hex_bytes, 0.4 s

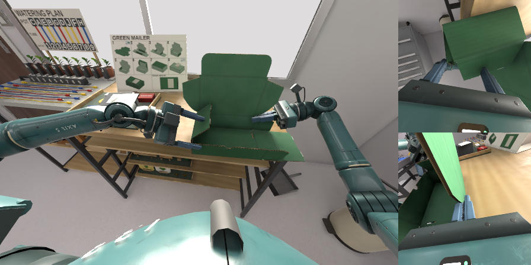R 215 308 410, -94 31 13, 14 1 99, 3. L -2 276 298, 88 45 14, 12 -49 86, 80. Base. Head 8 43. Camera 368, 0 68 73, 100 0 0

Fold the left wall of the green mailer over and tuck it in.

800800800800800800FFF8218328C387896477E716800800800800800
